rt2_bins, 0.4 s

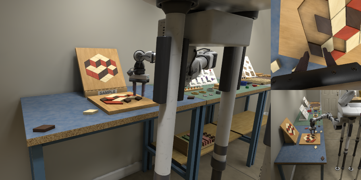R 617 -96 49, 0 0 -100, 86 50 0, 43. Base. Camera -232 492 300, 81 -54 -21, -55 -84 2

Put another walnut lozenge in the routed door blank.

0 112 73 147 128 128 86 134 128 128 128
